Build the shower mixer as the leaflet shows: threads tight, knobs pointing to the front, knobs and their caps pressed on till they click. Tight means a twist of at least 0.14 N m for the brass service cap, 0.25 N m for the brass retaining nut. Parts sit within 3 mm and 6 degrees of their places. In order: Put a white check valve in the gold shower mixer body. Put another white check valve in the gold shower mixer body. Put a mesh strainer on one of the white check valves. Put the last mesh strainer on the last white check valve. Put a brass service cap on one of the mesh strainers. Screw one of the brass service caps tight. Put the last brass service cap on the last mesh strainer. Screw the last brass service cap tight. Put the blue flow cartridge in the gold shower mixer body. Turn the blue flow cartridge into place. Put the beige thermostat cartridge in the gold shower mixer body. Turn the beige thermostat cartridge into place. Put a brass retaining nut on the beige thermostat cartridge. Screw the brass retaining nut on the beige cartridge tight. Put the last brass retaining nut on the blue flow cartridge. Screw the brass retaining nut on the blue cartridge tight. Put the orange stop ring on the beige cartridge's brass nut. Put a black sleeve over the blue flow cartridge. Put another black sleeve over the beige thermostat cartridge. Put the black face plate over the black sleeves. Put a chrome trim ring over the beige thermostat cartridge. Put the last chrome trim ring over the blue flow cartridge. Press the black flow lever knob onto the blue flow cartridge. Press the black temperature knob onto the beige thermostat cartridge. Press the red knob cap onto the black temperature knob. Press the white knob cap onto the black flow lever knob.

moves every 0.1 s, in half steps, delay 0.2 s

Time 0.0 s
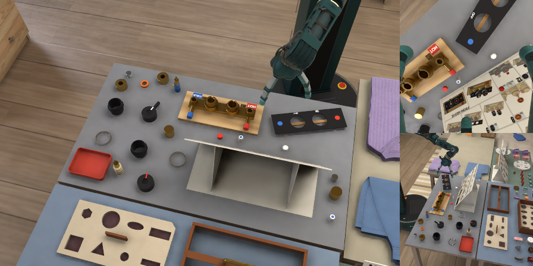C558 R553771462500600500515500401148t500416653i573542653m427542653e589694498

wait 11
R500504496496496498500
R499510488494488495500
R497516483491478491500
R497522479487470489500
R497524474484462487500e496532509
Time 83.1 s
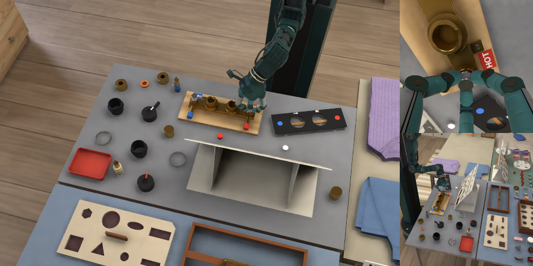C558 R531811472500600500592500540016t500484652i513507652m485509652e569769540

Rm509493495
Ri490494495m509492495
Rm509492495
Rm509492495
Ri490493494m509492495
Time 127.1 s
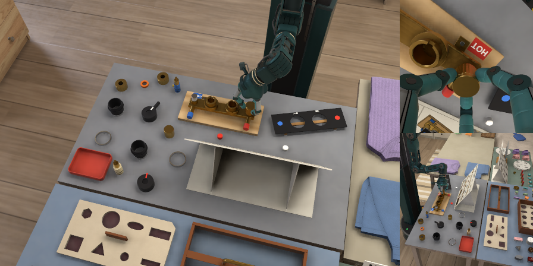C558 R531810472500600499599500484030t500477652i520511652m480512652e565767532

Rt500499500i501500500m499500500
Rt500499500
Rt500498500i501501500m499501500
Rt500498500i502501500m498501500
Rt500496500i503502500m497502500
Rt500496500i505503500m496503500
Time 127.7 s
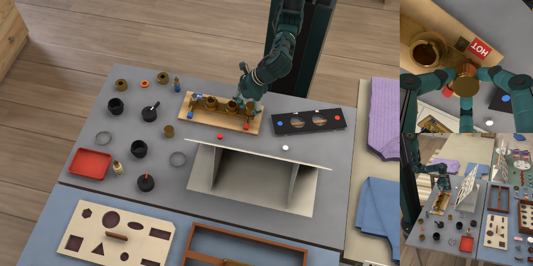C558 R531810472500600499599500484034t500474653i521512653m478513652e565767532

hold
Rt500498500
hold
hold
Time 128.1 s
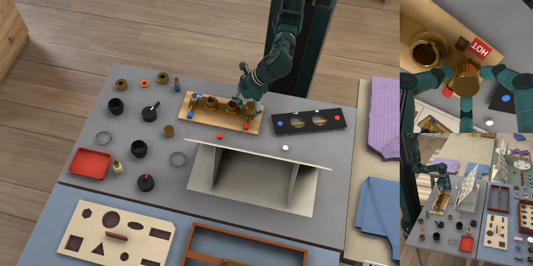C558 R531810472500600499599500484044t500470653i526515653m474515652e565767532

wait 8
R500500500500492500500
R500500500500470500500
R500500500500448500500
R500500500500444500500
R499498502500466500500
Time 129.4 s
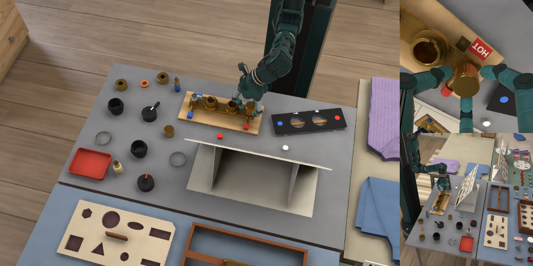C558 R531810472500600499600500493045t500469653i527515653m474515652e566767533

hold
R500500500
hold
hold
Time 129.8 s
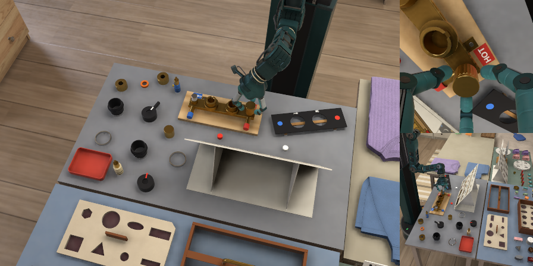C558 R531810472500600500598500519045t500469653i527515653m474515652e567767537

R500500500
hold
hold
Rt500504500i496498500m503498500
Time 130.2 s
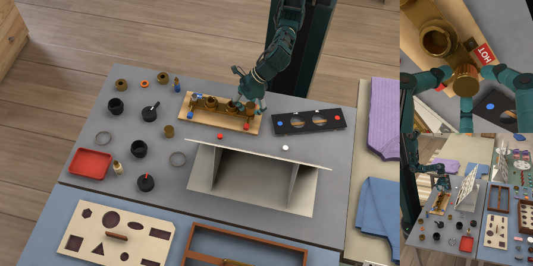C558 R531810472500600500598500519045t500469653i527515653m474515652e567767537

Rt500505500i495497500m504498500
Rt500505500m504498500
Rt500505500i495497500m504498500
Rt500505500i495497500m504498500
Rt500501500i495497500m504498500
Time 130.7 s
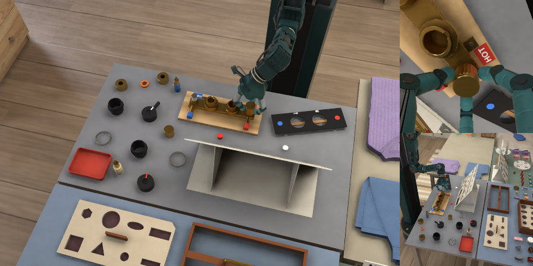C558 R531810472500600500598500518036t500474653i523513653m477513652e567767537

Rt500503499i496498498m503498499
Rt500507497i491495495m508495496
Rt500511495i487492493m512493494
Rt500509497i489494495m510494496
Rt500508497m509495496
Rt500508497m510494496
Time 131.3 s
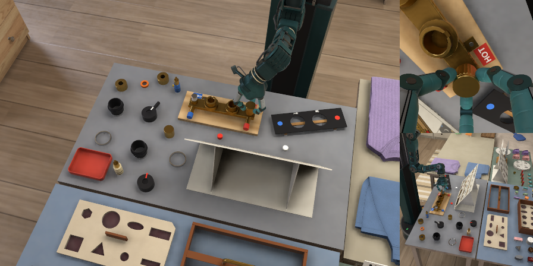C558 R531810472500600500598500518031t500476652i520512653m479512652e567767537

hold
Rt500509496m510494495
Ri488493494
Rm511494495
hold
Rt500510496
Rm511493495
Ri487493494
Rm512493494
hold
Rt500511496i486492493
Rm513493494
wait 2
R500500500500508500500
R500500500500530500500
R501500498500552500500
R501500498500556500500
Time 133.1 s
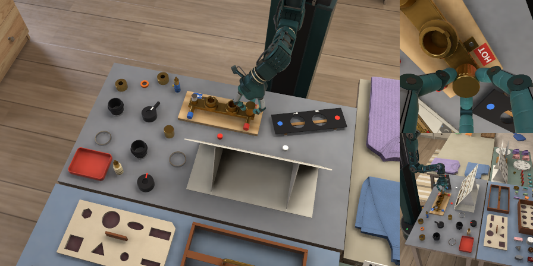C558 R531810472500600500599500517030t500477652i520511652m479512652e567767537

R501498498500534500500
hold
hold
R500500500t500510496i487493494m512493495
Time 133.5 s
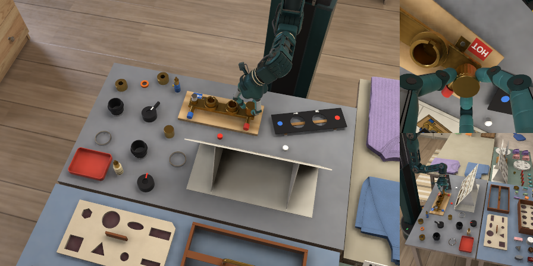C558 R531810472500600499599500485030t500476652i520511652m480512652e565767532

Rt500505498i494497498m505497498
Rt500499500i501500500m499500500
hold
Rt500498500i501501500m499501500
Rt500498500i502501500m498501500
Rt500496500i503502500m497502500
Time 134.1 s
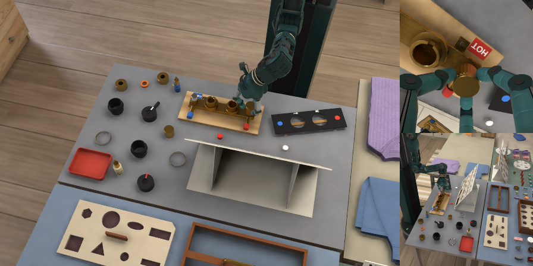C558 R531810472500600499599500484034t500474653i522512653m478513652e565767532

Rt500496500i505503500m496502500
hold
Rt500498500
hold
hold
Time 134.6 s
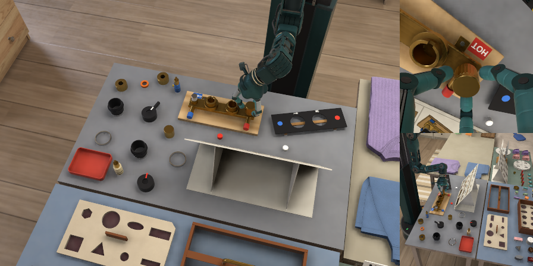C558 R531810472500600499599500484043t500470653i526515653m475515652e565767532

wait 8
R500500500500494500500
R500500500500470500500
R500500500500448500500
R500500500500436500500
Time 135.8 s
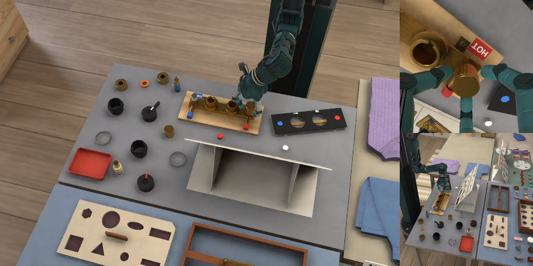C558 R531810472500600499599500488045t500469653i527516653m474515652e565767532

R500500500500434500500
R500500500498436499500
R500498500498444499500
R499498502497466501500
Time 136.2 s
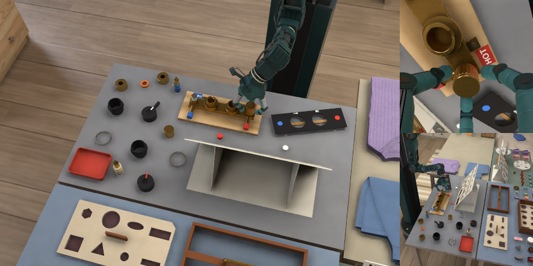C558 R531810472500600500594500533045t500469653i527516653m474515652e568767538

hold
hold
hold
hold
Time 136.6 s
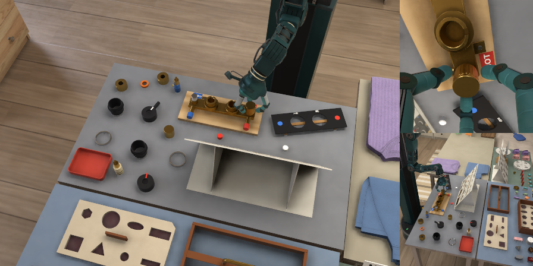C558 R531810472500600499586500552045t500469653i527516653m474515652e570766542

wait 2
Rt500504500i496498500m503498500
Rt500505500i495497500m504498500
Rt500505500m504498500
Rt500505500i495497500m504498500
Rt500505500i495497500m504498500
Rt500505500i495497500m504498500
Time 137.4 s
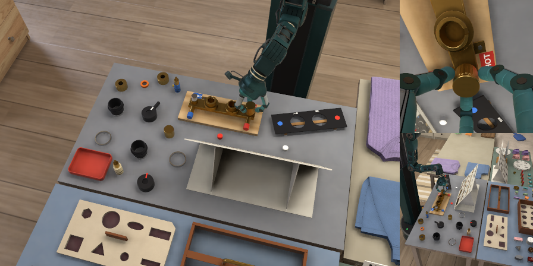C558 R531810472500600499586500551037t500474653i523513653m477513652e570766542

Rt500502499i497498499m502499499
Rt500506497i492495496m507496497
Rt500510495i487493493m512493494
Rt500512495i485491492m514492493
hold
Ri486492493
hold
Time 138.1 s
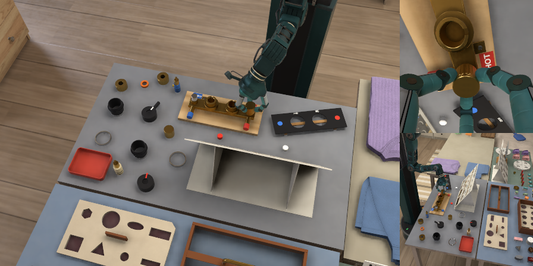C558 R531810472500600499586500551030t500477652i520511653m480512652e570766542

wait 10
R501500498500508500500
R501500498500532500500
R500500500500552500500
R500500500500564500500
R501500498503566499500
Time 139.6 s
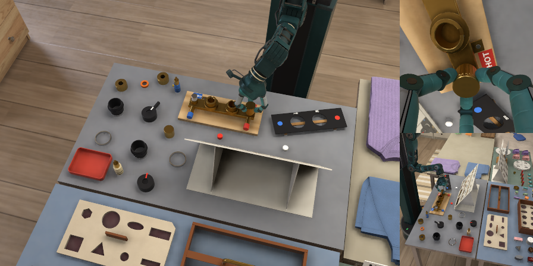C558 R531810472500600499592500539030t500477652i520511653m480512652e569766541

R501500498503566499500
R501500498500558500500
R500500500500534500500
hold
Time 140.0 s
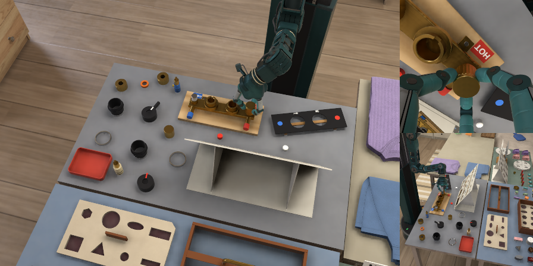C558 R531810472500600499600500494030t500477652i520511653m480512652e566767534

hold
R500500500500500500500t500507497i491495496m509495496
Rt500502499i498499499m502499499
Rt500499500i501500500m499500500
Rt500499500i501501500m499501500
Rt500498500i501501500m498501500
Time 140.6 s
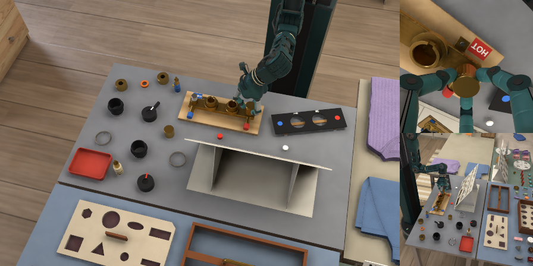C558 R531810472500600499599500484032t500476652i521512653m479512652e565767532

Rt500497500i502501500m498501500
Rt500494500i506503500m495503500
Ri505503500m497502500
Rt500497500
hold
Rm499500500
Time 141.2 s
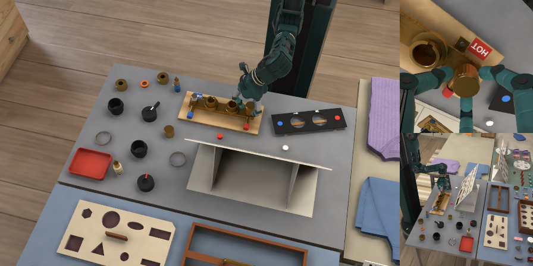C558 R531810472500600499599500484043t500470653i525515653m474515652e565767532

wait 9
R500500500500492500500
R500500500500468500500
R500500500500448500500
R500500500500446500500
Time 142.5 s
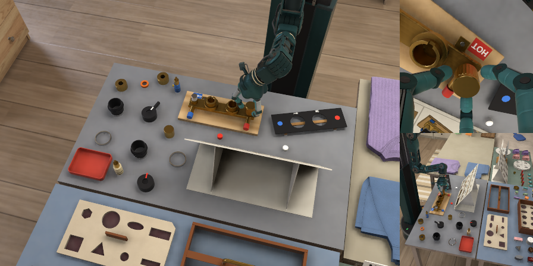C558 R531810472500600499599500486045t500469653i527516653m474515652e566767532

R500500500498466499500
hold
R500500500
hold
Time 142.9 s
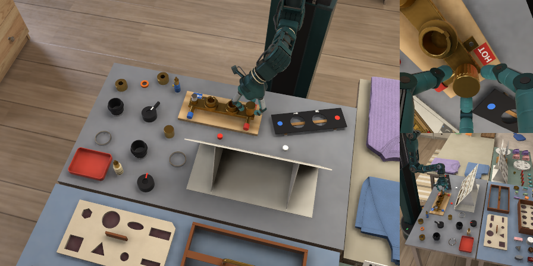C558 R531810472500600499598500518045t500469653i527516653m473515652e567767537

hold
hold
hold
Rt500504500i496497500m503498500
Rt500505500i495497500m504498500
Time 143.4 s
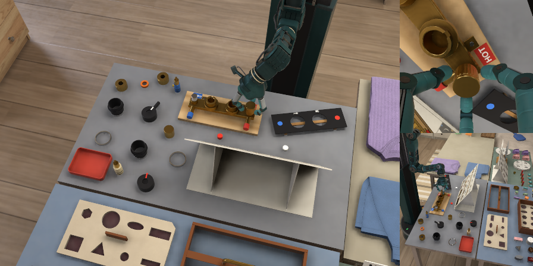C558 R531810472500600499598500519045t500469653i527516653m473515652e567767538

Rt500505500i495497499
Rt500505500i495497499m504498500
Rt500505500i495497500m504498500
Rt500501500m504498500
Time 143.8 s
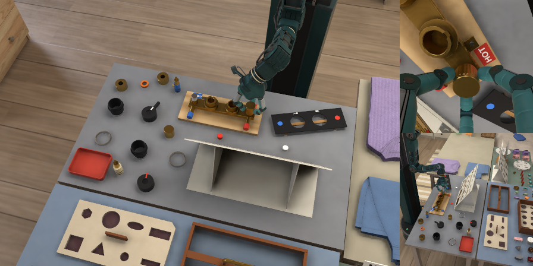C558 R531810472500600499598500519035t500475653i522513652m477513652e567767538

Rt500502499i498499499m501499499
Rt500506497i493496496m506496497
Rt500511496i488493494m511493495
Rt500513495i486492493m514492494
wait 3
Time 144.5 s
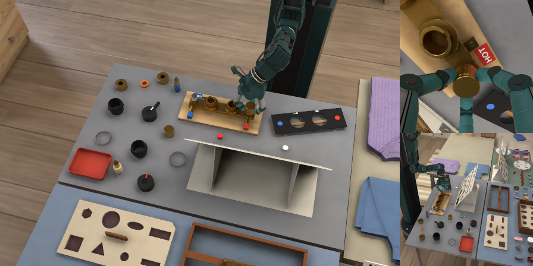C558 R531810472500600499598500519030t500477652i520512652m479512652e567767538

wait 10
R500498500500508500500
R500498500500530500500
R500500500502552501500
R500500500502556501500
R500498500500534500500
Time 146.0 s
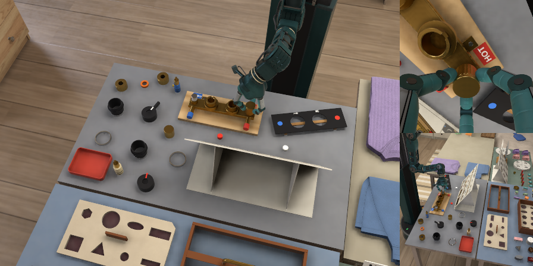C558 R531810472500600499599500510030t500477652i520512652m479512652e567767536

R500498500500512500500
hold
hold
R500500500t500507497i491495496m509495496
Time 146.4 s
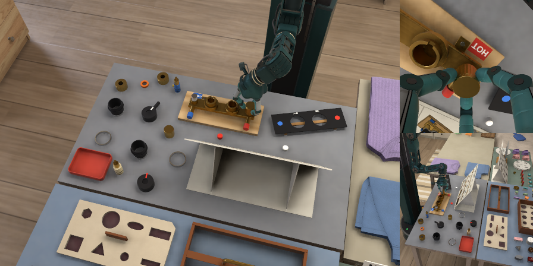C558 R531810472500600499599500484030t500477652i520512652m479512652e566767532

Rt500502499i498499499m502499499
Rt500499500i501500500m499500500
Rt500499500i501501500m499501500
Rt500498500i502501500m498501500
Rt500498500i502501500m498501500
Rt500495500i504502500m496503500
Ri504502500
hold
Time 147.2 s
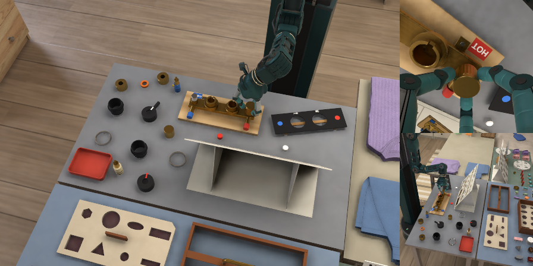C558 R531810472500600499599500484036t500474653i523513652m477513652e565767532

hold
hold
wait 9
R500500500500492500500
R500500500500470500500
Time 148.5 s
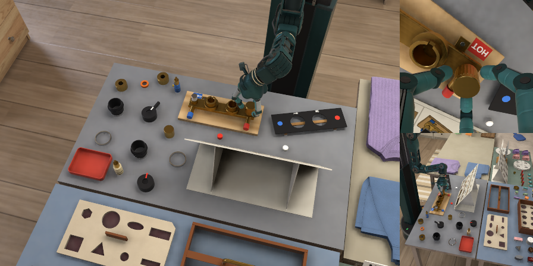C558 R531810472500600499599500484045t500470653i526515652m473515652e565767532

R500500500500448500500
R502500501498438499500
R501500503498436499500
R499500502500434500500
